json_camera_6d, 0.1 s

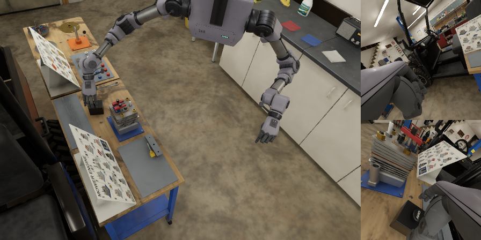R -521 -121 1519, -8 61 79, 17 79 -59, 84, tips 15 -3 124, 25 95 127, 5 97 125, -15 98 121, -38 92 108. L 391 106 1250, -31 78 55, 32 -46 83, 0, tips 21 -44 80, 20 -47 125, 5 -44 74, -11 -40 66, -27 -37 60. Base. Camera 1256, 9 -61 -78
{"right": {"position": [-0.521, -0.121, 1.519], "rotation": [0.982, -0.083, 0.170, 0.169, 0.788, -0.592], "gripper": 0.084, "thumb": [0.015, -0.003, 0.124], "index": [0.025, 0.095, 0.127], "middle": [0.005, 0.097, 0.125], "ring": [-0.015, 0.098, 0.121], "little": [-0.038, 0.092, 0.108]}, "left": {"position": [0.391, 0.106, 1.250], "rotation": [-0.896, -0.432, 0.105, 0.319, -0.460, 0.828], "gripper": 0.000, "thumb": [0.021, -0.044, 0.080], "index": [0.020, -0.047, 0.125], "middle": [0.005, -0.044, 0.074], "ring": [-0.011, -0.040, 0.066], "little": [-0.027, -0.037, 0.060]}, "base": [0.000, 0.000, 0.000]}

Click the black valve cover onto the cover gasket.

{"right": {"position": [-0.521, -0.122, 1.522], "rotation": [0.978, -0.095, 0.185, 0.188, 0.783, -0.593], "gripper": 0.082, "thumb": [0.015, 0.004, 0.125], "index": [0.026, 0.100, 0.126], "middle": [0.005, 0.095, 0.125], "ring": [-0.016, 0.098, 0.121], "little": [-0.039, 0.096, 0.106]}, "left": {"position": [0.391, 0.106, 1.250], "rotation": [-0.896, -0.432, 0.105, 0.320, -0.460, 0.828], "gripper": 0.000, "thumb": [0.021, -0.045, 0.081], "index": [0.021, -0.047, 0.125], "middle": [0.005, -0.044, 0.074], "ring": [-0.011, -0.040, 0.066], "little": [-0.027, -0.037, 0.060]}, "base": [0.000, 0.000, 0.000]}
